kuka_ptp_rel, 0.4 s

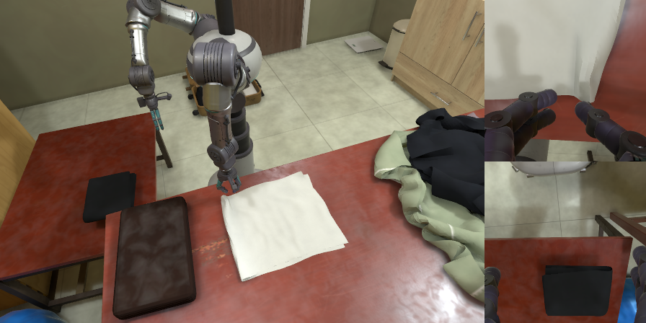R joints 129 -11 48 99 -45 -46 -15, 273 39 861, 0 0 -100, 0 100 0, 83, tips 0 -50 96, 8 49 97, -8 49 97. L joints 161 43 -58 135 61 3 51, 107 377 796, 0 0 -100, 100 -1 0, 12, tips 0 12 96, 8 -11 97, -8 -11 97. Torso joints 260. Camera 167 888 1472, -14 -66 -74, -95 29 -8

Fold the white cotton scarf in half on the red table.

R: PTP_REL {A1 0.07, A2 0.22, A3 0.02, A4 0.09, A5 0.02, A6 -0.06, A7 -0.13}
L: PTP_REL {A1 8.64, A2 1.09, A3 -11.02, A4 3.70, A5 -16.31, A6 2.38, A7 6.74}
L: GRIP(45.3)
L: SET_thumb({thumb_x 0.0, thumb_y 14.3, thumb_z 0.0})
L: SET_index({index_x 0.0, index_y -13.8, index_z 0.0})
L: SET_middle({middle_x 0.0, middle_y -13.9, middle_z -0.1})
